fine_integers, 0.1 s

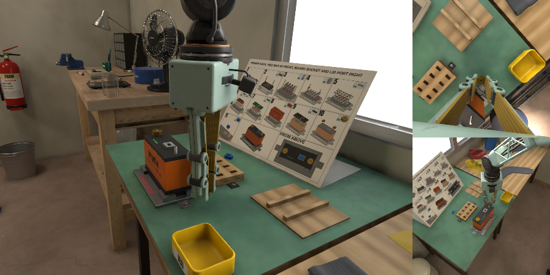R 850 -315 53, 0 0 -100, -80 -60 0, 23. Camera 620 -736 325, 46 82 -34, 88 -48 2
85014,-31486,5341,-28059,14072,-45,2329

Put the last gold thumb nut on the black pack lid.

85143,-31636,9676,-28062,14077,34,1182
